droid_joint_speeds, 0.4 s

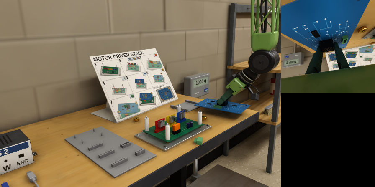R joints 12 45 138 4 -43 0, 739 -162 847, 61 -19 -77, 29 96 0, 33. Torso joints 662. Base. Camera 649 840 1157, 41 -88 -26, -91 -41 -5

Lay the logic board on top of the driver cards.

[-0.03, -0.25, -0.05, -0.30, 0.31, 0.00, 1.00, -0.001, 0.000, 0.000, 0.000]
